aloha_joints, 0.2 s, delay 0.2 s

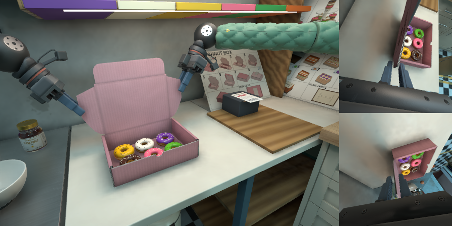R joints 101 55 -94 104 -58 67 -37, 766 -191 173, -1 58 -82, -99 11 9, 18. L joints 105 47 -103 96 131 -68 -53, 803 146 161, -13 -57 -81, -99 10 9, 18. Torso joints 563. Base. Camera 246 170 354, 78 -47 -40, -53 -85 -4
[1.840, 0.813, -1.790, 1.670, 2.293, -1.189, -0.932, 0.16, 1.765, 0.962, -1.640, 1.822, -1.015, 1.174, -0.651, 0.17, 0.563, 0.000, 0.000, 0.000]

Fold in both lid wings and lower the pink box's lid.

[1.843, 0.799, -1.794, 1.681, 2.287, -1.167, -0.917, 0.12, 1.772, 0.943, -1.653, 1.824, -1.023, 1.152, -0.638, 0.13, 0.564, 0.000, 0.000, 0.000]
